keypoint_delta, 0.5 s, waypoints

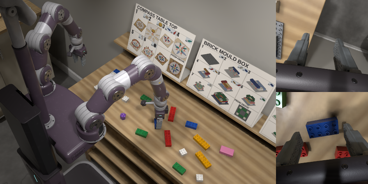R 141 1404 1039, 0 100 0, -3 0 100, 80. L -327 1317 1408, 0 100 -1, -85 0 53, 48. Base. Camera 1448, 2 75 66, 100 -2 0

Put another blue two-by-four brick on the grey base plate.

R497527502 L500500500
